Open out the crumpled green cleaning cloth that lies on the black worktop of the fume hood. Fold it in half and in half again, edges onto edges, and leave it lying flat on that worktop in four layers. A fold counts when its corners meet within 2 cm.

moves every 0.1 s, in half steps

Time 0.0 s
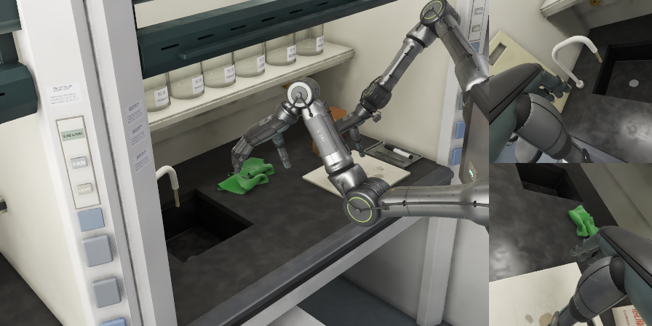C528 R577744714500600500400500507114t518487647i525624648m505625649r485625645l467623622e660629732 L502691604500600500600500493114t518513647i525376648m505376649r485375645l467377622e570700562

R505494498 L504498497
hold
R503490499
R498486499501502503500
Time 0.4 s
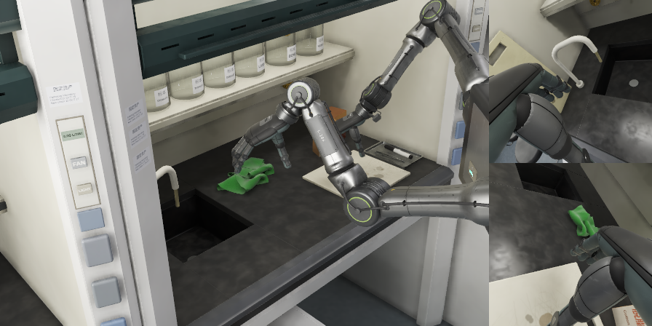C528 R577744714500600500400500507114t518487647i525624648m505625649r485625645l467623622e659629732 L502691604500600500600500493114t518513647i525376648m505376649r485375645l467377622e570700562

R491480500503502504500
R485474500502504505500
R480466500504504506500
R474460499504506506500e498496499
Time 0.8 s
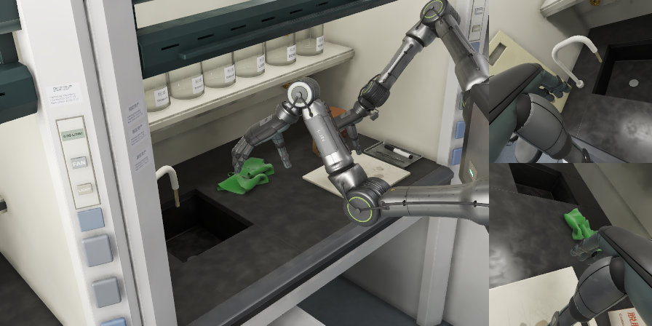C528 R574741714498600501400497509114t518487647i525624648m505625649r485625645l467623622e659629732 L502691604500600500600500493114t518513647i525376648m505376649r485375645l467377622e570700562

R468454498505508509500e501498498 L502498496
R466448497505510509500
R464442496505510509500
R462436496505510509500
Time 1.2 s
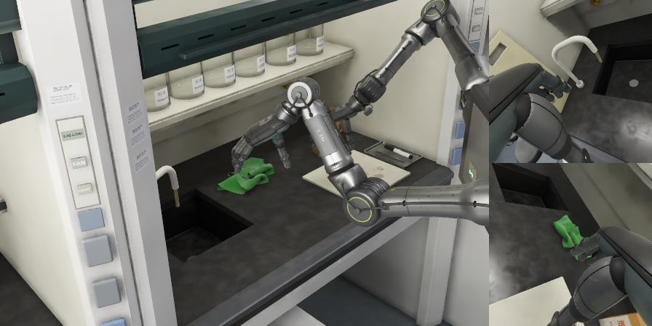C528 R567733714493600504401493514114t518487647i525624648m505625649r485625645l467623622e660628732 L502691604500600500600500493114t518513647i525376648m505376649r485375645l467377622e570700562

R463432494504510511500
R464428492504510511500
R467426491504510511500
R469422490505510509500
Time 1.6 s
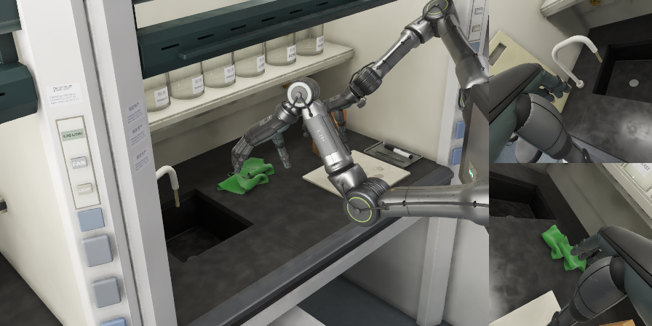C528 R560722713489599507403487520114t518487647i525624648m505625649r485625645l467623622e660628732 L502691604500600500600500493114t518513647i525376648m505376649r485375645l467377622e570700562

R473420487503510508500
R477420483502510505500
R481420480502510505500e504496502
R486420478502508505500e502500501
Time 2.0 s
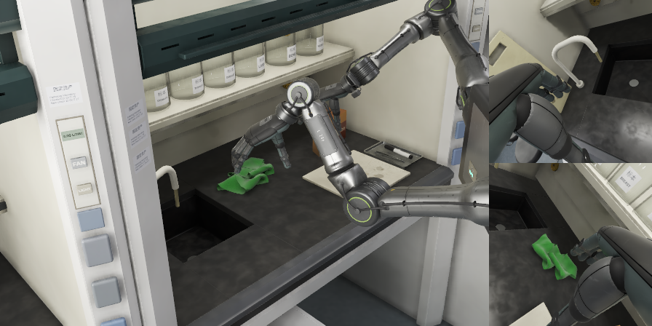C528 R555710710486599509405484525114t518487647i525624648m505625649r485625645l467623622e660627732 L502691604500600500600500493114t518513647i525376648m505376649r485375645l467377622e570700562

R490422478500508504500e504506500
R496424476501506503500e504502502
R501428474e501502498
R505430471500504500500e502502501
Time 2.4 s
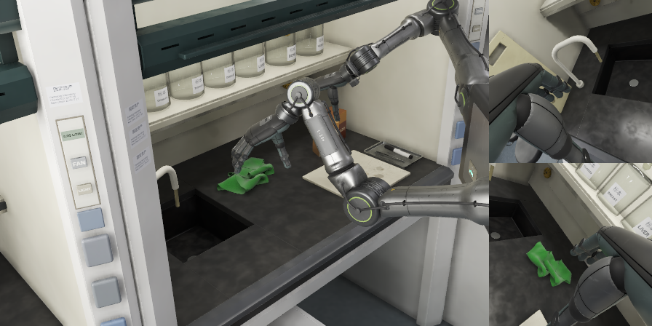C528 R553698707485598510406482528114t518487647i525624648m505625649r485625645l467623622e661627732 L502691604500600500600500493114t518513647i525376648m505376649r485375645l467377622e570700562

R508434473e501502498
R511438472501502498500e500504500
R513442473e500504500
R516446475502500496500e497506501
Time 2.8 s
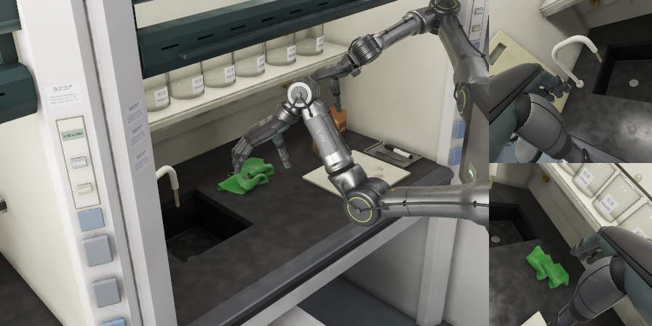C528 R554689702486598511406483530114t518487647i525624648m505625649r485625645l467623622e661627732 L502691604500600500600500493114t518513647i525376648m505376649r485375645l467377622e570700562

R515450476e499504502
R517456477500500496500e498506504
R516462479e499504502
R517468482e499504502
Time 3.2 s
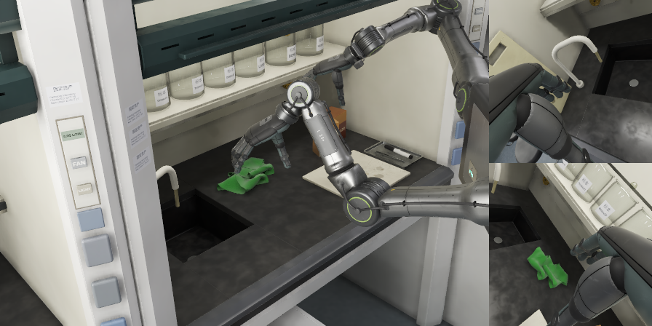C528 R556682699487599511406485530114t518487647i525624648m505625649r485625645l467623622e661627732 L502691604500600500600500493114t518513647i525376648m505376649r485375645l467377622e570700562

R517474483501498498500e499504502
R515478487501498498500e499506502
R511484490e499506502
R510488493e499506502
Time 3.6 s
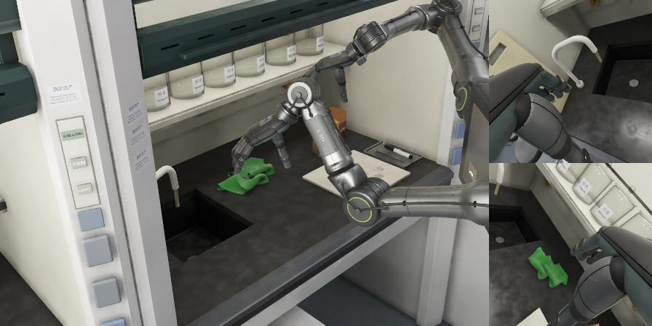C528 R557679697488599511405486529114t518487647i525624648m505625649r485625645l467623622e661626732 L502691604500600500600500493114t518513647i525376648m505376649r485375645l467377622e570700562

Re499506502
hold
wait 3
R501500503
R497502507e494522508
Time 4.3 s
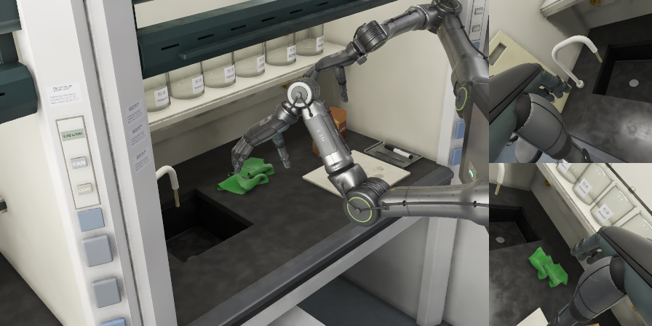C528 R557679697488599511405486529114t518487647i525624648m505625649r485625645l467623622e661626732 L502691604500600500600500493114t518513647i525376648m505376649r485375645l467377622e570700562

R490508513497498501500e492536512
R485512517e490550517
R478518523496498503500e487558518
R476522528498498504500
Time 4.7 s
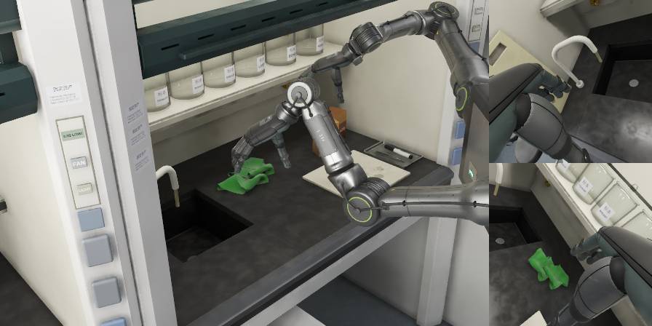C528 R554681700488599509405486528114t518487647i525624648m505625649r485625645l467623622e660632734 L502691604500600500600500493114t518513647i525376648m505376649r485375645l467377622e570700562

R471528533497498505500
R470536537
R468544540497498505500
R466552544
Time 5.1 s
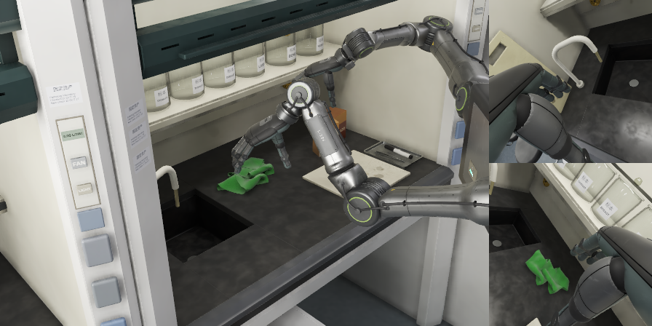C528 R548687706485599507405484527114t518487647i525624648m505625649r485625645l467623622e657644737 L502691604500600500600500493114t518513647i525376648m505376649r485375645l467377622e570700562

R465560546496500503500
R467568546
R467574546497500501500
R470582546
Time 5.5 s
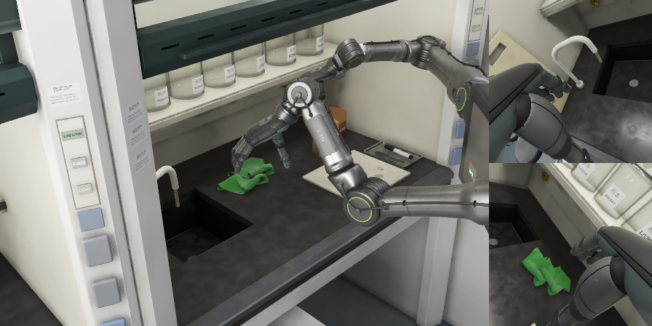C528 R542699714485599505405484527114t518487647i525624648m505625649r485625645l467623622e654661738 L502691604500600500600500493114t518513647i525376648m505376649r485375645l467377622e570700562

R473588543498500499500
R478592538498502499500
R482594534499502497500
R486594529499502497500
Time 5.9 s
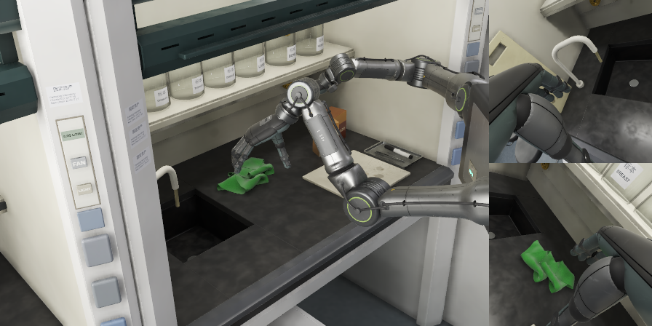C528 R538714721486599504405486528114t518487647i525624648m505625649r485625645l467623622e652679737 L502691604500600500600500493114t518513647i525376648m505376649r485375645l467377622e570700562

R488592525500502496500
R491588520498502495500
R493582514498502495500
R498574510500500496500
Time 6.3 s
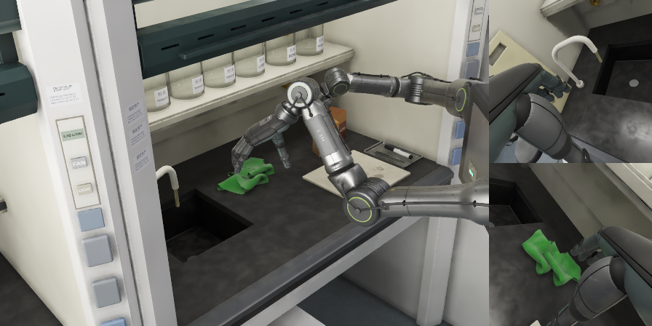C528 R536729724489599503405489529114t518487647i525624648m505625649r485625645l467623622e650694734 L502691604500600500600500493114t518513647i525376648m505376649r485375645l467377622e570700562

R499562506500500496500
R501550503
R502538501499500497500
R503524499
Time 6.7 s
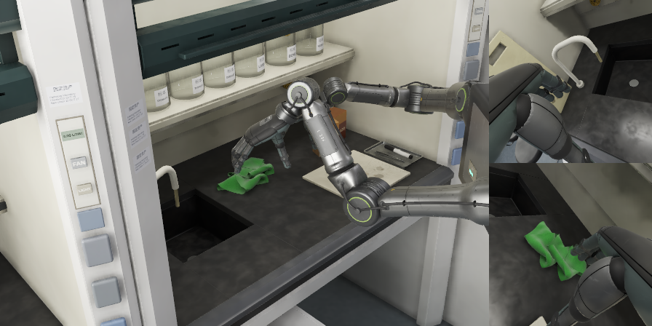C528 R536737725491600502405491529114t518487647i525624648m505625649r485625645l467623622e650702731 L502691604500600500600500493114t518513647i525376648m505376649r485375645l467377622e570700562

R503512499501500498500
hold
hold
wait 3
R504494495
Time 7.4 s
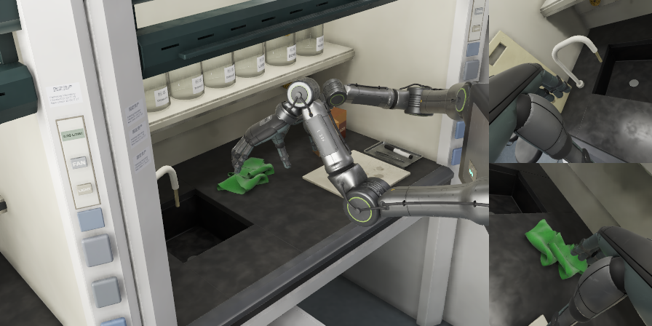C528 R536739725492600502405492529114t518487647i525624648m505625649r485625645l467623622e649703730 L502691604500600500600500493114t518513647i525376648m505376649r485375645l467377622e570700562

R504492495
hold
hold
hold
R499498502t500501500i500499500m500499500r500499500 L493500486502504501500
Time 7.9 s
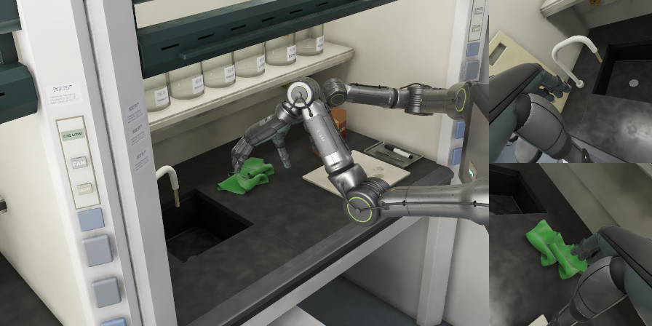C528 R536738725492600502405492529114t518487647i525624648m505625649r485625645l467623622e649703731 L502691604500600500600500493114t518513647i525376648m505376649r485375645l467377622e570700562

R496502509t500504501i500496501m500496500r500496500l500497502 L483504470504510502500
R491506520t500505501i500495501m500495500r500495500 L465510442506518501500
R486508529t500507501i500494501m500494500r500494500l500496502 L450514417508526502500
R481510535t500506500i500495500m500495500r500495500 L443516391510534502500
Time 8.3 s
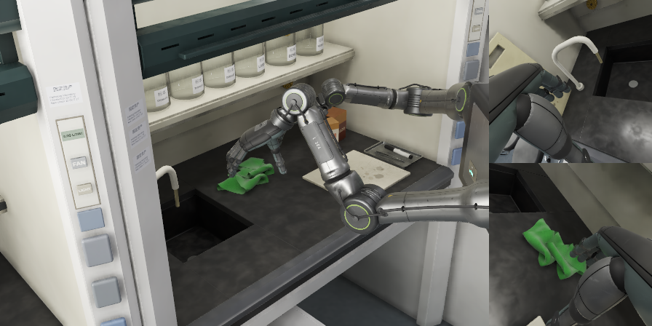C528 R535739728492600502405492529109t518493648i525618650m505620649r485620645l467620624e648704730 L498693597500600502599501485114t518513647i525376648m505376649r485375645l467377622e566702555

R480512539t500505500i500495500m500494500r500494500l500497502 L439518375511538505500
R479512541t500504500m500495500r500495500l500495502 L448514361512542508500
R480514543t500505500i500495500m500494500r500494500l501494503 L458510354511544510500
R480514543t500505500i500493500m500495500r500495500l500495502 L475506351510546511500
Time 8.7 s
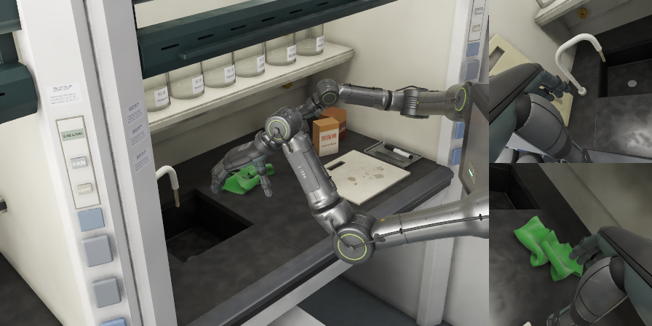C528 R531742735492600502404492529096t518499648i525613650m505613649r485613645l467612628e645705729 L488696577497600508593506463114t518513647i525376648m505376649r485375645l467377622e557708531

R480514543t500506500i500496500m500494500r500494500l500497501 L489502349509548513500
R480514543i500495500m500495500r500495500l500496501 L504498350508548515500
R480514543502502501500t500504500i500495500m500495500r500495500l500496502 L519494350508548517500
R481512542t500504500i500492500m500495500r500495500l500494501 L535492355508548517500
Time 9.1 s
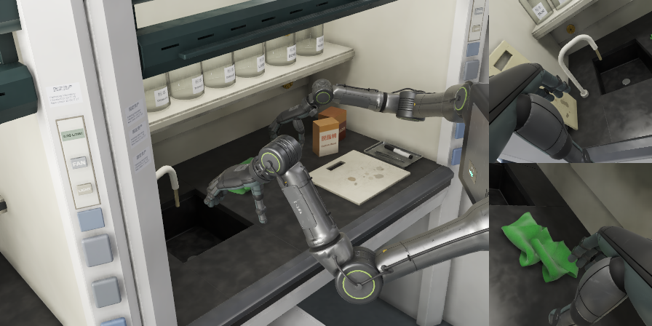C528 R528744741492600502405492529085t518504648i525607650m505607649r485607645l467608629e641707728 L487696557492599513581513443114t518513647i525376648m505376649r485375645l467377622e554713502

R481510540t500504500i500497500m500495500r500495500l500495501 L549488362506548516500
R486508531t500504500i500497500m500495500r500495500 L559486373505546513500
R489506524t500504500i500498500 L564484386503542512500
Ri500499500m500499500 L555488411503534508500
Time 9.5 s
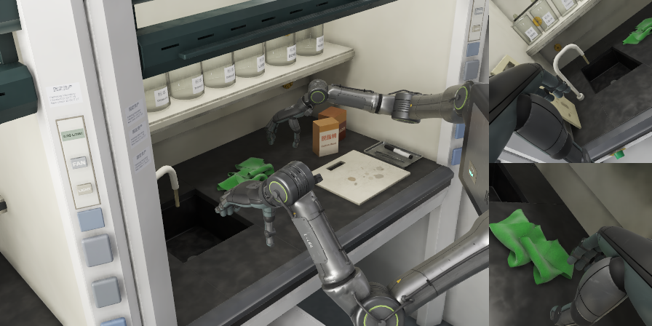C528 R524746748492600502405492529074t518509648i525601650m505601649r485601645l467603630e637708726 L495694533486597518559523423114t518513647i525376648m505375649r485375645l467377622e558713473

Rt500513500i500493500m500497500 L543490436502526505500
Rt500501500i500499500m500499500 L528494464
Rt500508500i500496500m500497500 L515496483
Rt500495500i500503500m500501500
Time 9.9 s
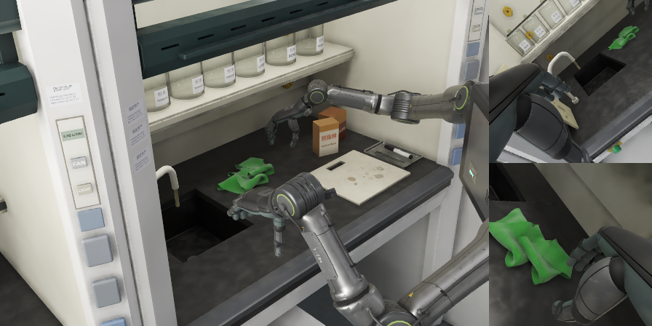C528 R524747749492600503405492529065t518515648i525598650m505599649r485600645l467603630e637708726 L500693525486597521550525417114t518513647i525376648m505375649r485375645l467377622e562712462

hold
hold
hold
hold
hold
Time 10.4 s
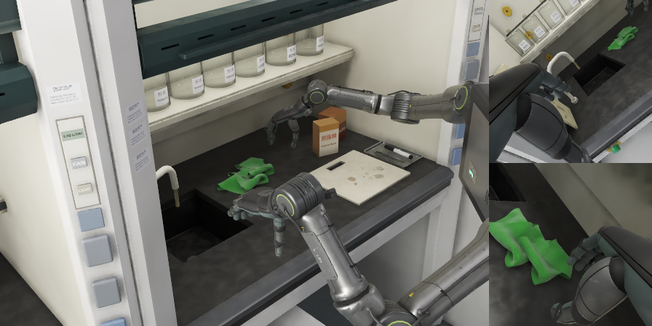C528 R524747749492600503405491529069t518512648i525600650m505600649r485600645l467603630e637708726 L500693525486597520550525417114t518513647i525376648m505375649r485375645l467377622e562712462

L504496495
hold
hold
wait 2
R497500496500502500500t500501500i500499500m500498500r500498500l500499500
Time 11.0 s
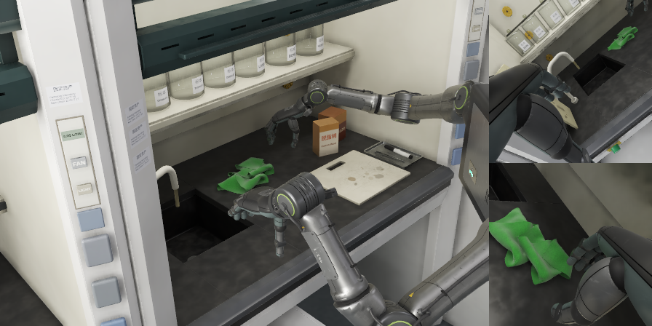C528 R524747749492600503405491529069t518512648i525600650m505600649r485600645l467603630e637708726 L500693525486597520550525417114t518513647i525376648m505375649r485375645l467377622e562712461

R492502494500506500500t500504500i500496500m500495500r500495500l500495500
R484508488498512499500t500505500
R476512485498518499500i500496500m500495500r500495500l500496500
R471518482499522497500t500504500i500495500m500495500r500495500l500496500
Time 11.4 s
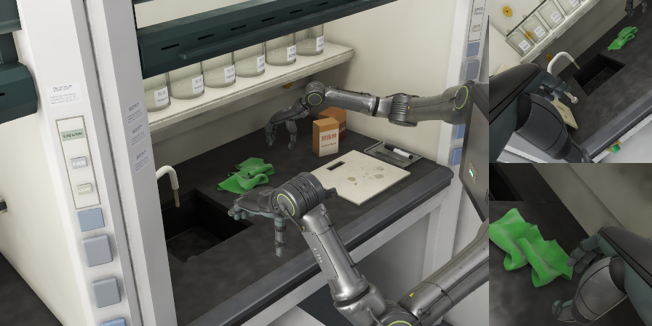C528 R522748748492600502406492534061t518516648i525596650m505595649r485595645l467598630e634710724 L501693525486597520550525417114t518513647i525376648m505375649r485375645l467377622e562712461

R469520481499524497500t500504500i500495500m500495500r500495500l500496500
R467520480499524497500t500504500i500494500m500495500r500495500l500496500
R469520481499524497500t500504500i500494500m500495500r500495500l500496500
R469518481499522497500t500504500i500494500m500495500r500495500l500496500
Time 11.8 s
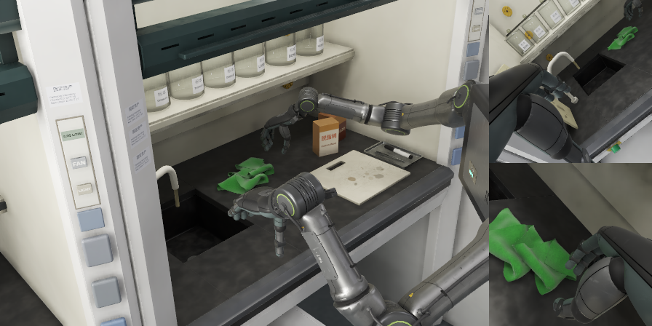C528 R516752745494600502412494547050t518521648i525589650m505588649r485589645l467593630e626715719 L500693525486597520550525417114t518513647i525376648m505375649r485375645l467377622e562712461

R469518481499522497500t500504500i500494500m500495500r500495500l500496500
R469518481499522497500t500505500i500495500m500495500r500495500l500496500
R467520480499524497500t500505500i500495500m500495500r500495500l500495500
R467520480499524497500t500505500i500495500m500495500r500495500l500495500
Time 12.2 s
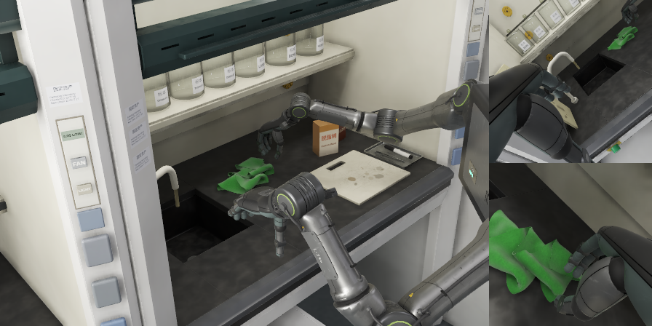C528 R511756743496600501418496558038t518526648i525582650m505582649r485583645l467588630e618719713 L500693525486597520550525417114t518513647i525376648m505375649r485375645l467377622e562712461

R467520480499524497500t499505500l500495500
R467522480502520496500t499505500l500496500
R467526480501518498500t500506499i500497499m500498500
R469534481501512498500t500502500i500500499m499500500
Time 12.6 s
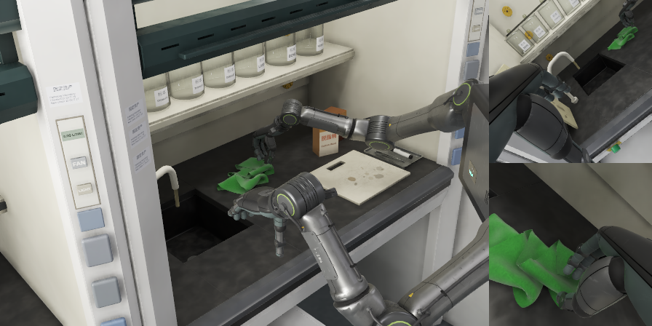C528 R505760740498600501426498567029t518532648i525578649m505579649r485579645l467582630e610722706 L500693525486597520550525417114t518513647i525376648m505375649r485375645l467377622e562712461

R473540483t500501500
R482544487m500501500
R490542493
R496534494i500500501
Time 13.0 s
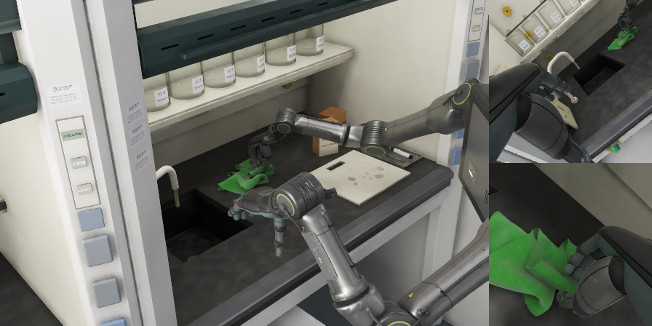C528 R501767738499600501428499569028t518533648i525579649m505579649r485579645l467582630e606724701 L500693525486597520550525417114t518513647i525376648m505375649r485375645l467377622e562712461

R502524496
R504514497
hold
R501500498
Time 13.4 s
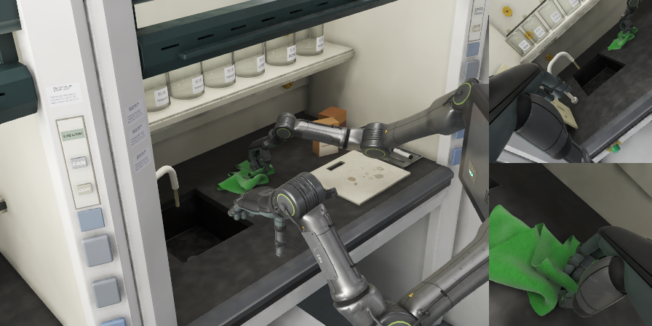C528 R501771738499600501428498569028t518533648i525579650m505579649r485579645l467582630e606726700 L501693525486597520550525417114t518513647i525376648m505375649r485375645l467377622e562712461

hold
hold
hold
R504498497t500503500i500497500m500497500r500497500l500497500
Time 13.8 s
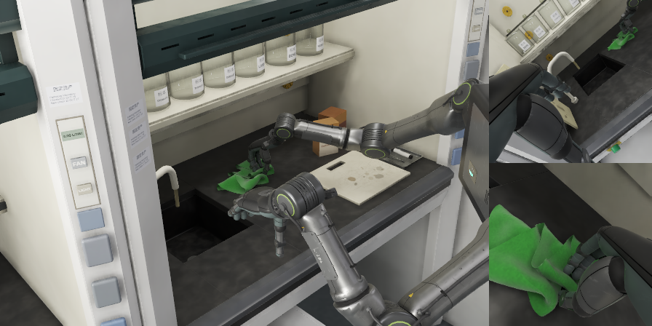C528 R501771738499600501428498569028t518533648i525579650m505579649r485579645l467582630e605726700 L500693525486597520550525417114t518513647i525376648m505375649r485375645l467377622e562712461

R504500495t500505499i500496499m500499500r500494500l500493500
R504502495t501509498i500494498m500498499r500493500
R505500494t501511497i500493498m500497499r500494500l500494500
hold
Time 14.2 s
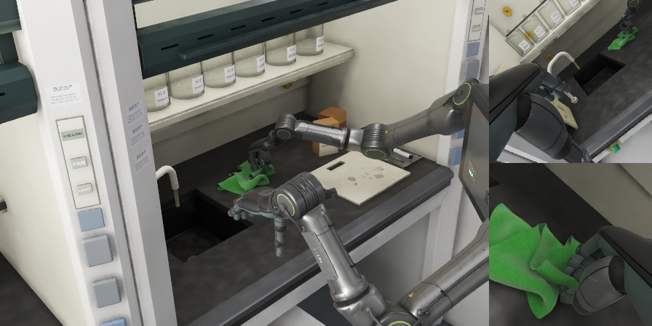C528 R501771737499600501428498569013t519543646i525572648m505576648r485572645l467574630e606726700 L500693525486597520550525417114t518513647i525376648m505375649r485375645l467377622e562712461

R507496494
hold
R506496496t500502500m500499500r500499500
R506498496i500499500l501499500
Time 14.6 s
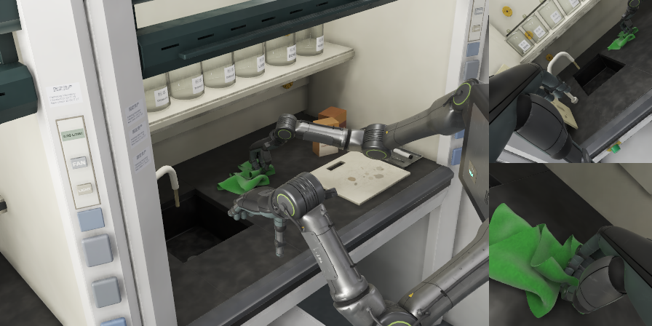C528 R502771737498600501428498569009t519546645i525570648m505574648r485571645l467573630e607727700 L500693525486597520550525417114t518513647i525376648m505375649r485375645l467377622e562712461

Rt500502500i500498500
R504498495t500502500m500499500r500499500l500498500
Rt500502500i500498500m500498500r500498500
R504494497t500502500i500498500
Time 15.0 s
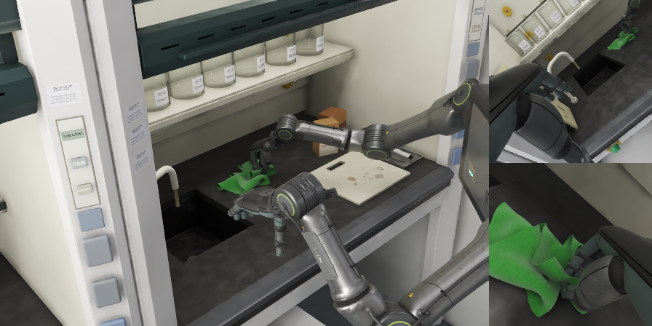C528 R502772737499600501428498569005t519547646i525568648m505572648r485569645l467571630e607727700 L500693525486597520550525417114t518513647i525376648m505375649r485375645l467377622e562712461

R504492497t500503499i500498500m500498500r500498500l500499500
Ri500497500l500498500
R504492497t500503499m500498500r500498500
R501492498
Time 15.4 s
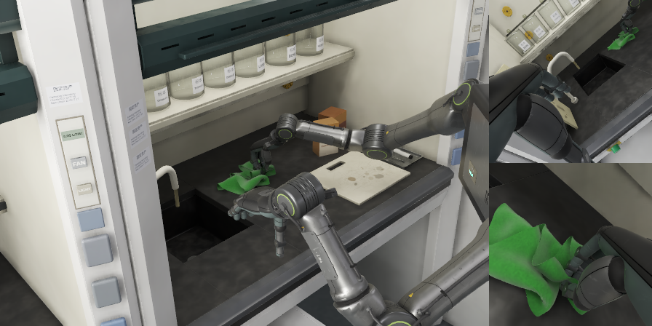C528 R503771736499600501428498569002t519549645i525567648m505570648r485567645l467569630e607727700 L500693525486597520550525417114t518513647i525376648m505375649r485375645l467377622e562712461

Ri500498499l501499500
R501492498t500503500m500499500r500499500l501499500
Ri500497499
R504488497l500499500
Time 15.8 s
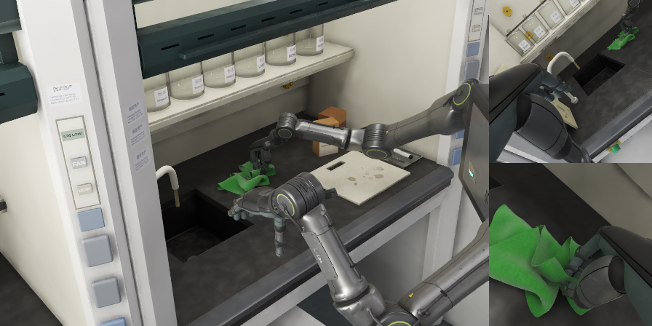C528 R502770736499600501428498569001t519549646i525567648m505569648r485566645l468568630e607726700 L500693525486597520550525417114t518513647i525376648m505375649r485375645l467377622e562712461

R504480497t500503499m500499500r500499500l500498500
R502470496500496500500i500496499r500498500
R502456492500490500500m500499500
R502434486499480497500m500499500
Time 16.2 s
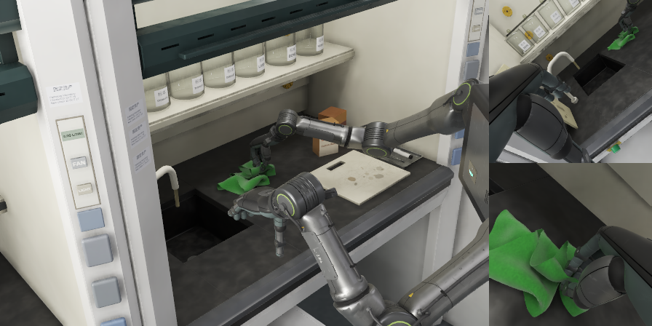C528 R502766736499600501426498567000t519549646i525567648m505568648r485564645l467567630e607725701 L500693525486597520550525417114t518513647i525376648m505375649r485375645l467377622e562712461

R504410478499470497500t500504499
R506394468499462497500m500499500
R510390456498454499500
R515392445498450499500i499495499l500499500
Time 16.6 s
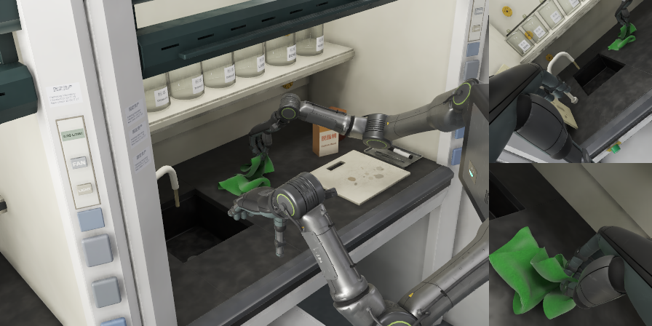C528 R503750731500600501413499550000t519549646i525567649m505568648r485564645l467566630e609720707 L500693525486597521550525417114t518513647i525376648m505375649r485375645l467377622e562712461

R517398440498448499500r500499500
R519402436498448499500t500505499m500498500
R520404434498448499500
R520404434498448499500t500506498i500495498l500499500
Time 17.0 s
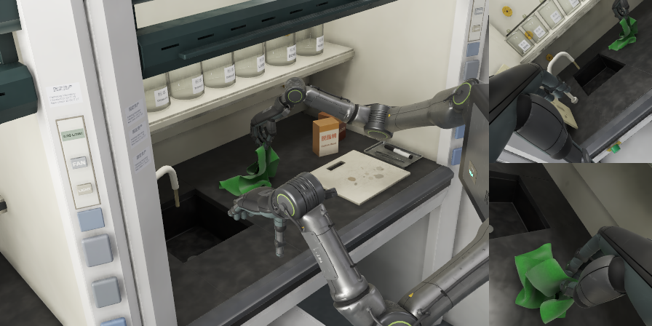C528 R506735721500600501403499523000t519549647i524566649m505567649r485563645l467566630e611714713 L500693525486597520550525417114t518513647i525376648m505375649r485375645l467377622e562712461

R520404434498448499500t500506498i500494498m500498499r500499500
R520404434498448499500l500499500
R520404434498448499500l500499500
R519398432496450503500
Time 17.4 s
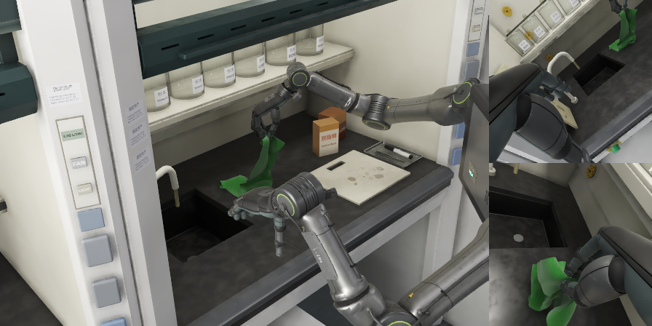C528 R509720711500600501400500495000t519549647i525566649m505567649r485562645l467564630e610706716 L500693525486597520550525417114t518513647i525376648m505375649r485375645l467377622e562712461

R518394429495450506500
R517386426495452511500
R518380424493454514500
R517374422490454517500
